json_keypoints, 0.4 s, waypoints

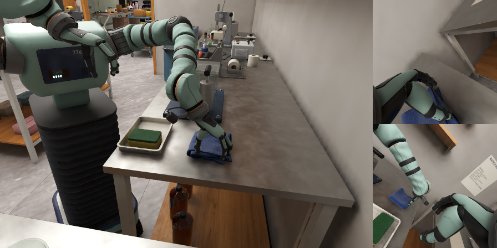R 504 15 256, 19 21 -96, 81 53 27, 52, tips 13 7 105, 18 72 105, 4 71 106. L 686 226 35, -3 -2 -100, -80 -60 3, 62, tips 13 -3 105, 18 -75 105, 4 -78 105. Camera 1082 -151 427, -71 52 -48, 58 82 3
{"right": {"points": [481.2, -9.4, 370.9, 474.8, -3.6, 245.9, 533.1, 34.4, 265.5], "thumb": [12.7, 6.7, 104.8], "index": [17.8, 71.9, 105.4], "middle": [3.5, 71.2, 105.6]}, "left": {"points": [689.4, 228.2, 154.9, 653.2, 202.0, 36.3, 718.6, 250.6, 33.6], "thumb": [12.9, -2.6, 104.8], "index": [17.7, -75.1, 105.4], "middle": [3.9, -78.3, 105.3]}}

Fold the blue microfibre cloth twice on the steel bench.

{"right": {"points": [481.6, -9.6, 370.6, 475.1, -4.0, 245.6, 533.6, 34.1, 265.3], "thumb": [12.6, 6.2, 104.8], "index": [17.8, 71.5, 105.5], "middle": [3.6, 70.6, 105.7]}, "left": {"points": [687.6, 229.0, 136.3, 651.0, 201.8, 17.9, 717.7, 250.5, 14.9], "thumb": [12.9, -1.4, 104.3], "index": [17.7, -76.6, 106.1], "middle": [2.9, -77.1, 105.0]}}
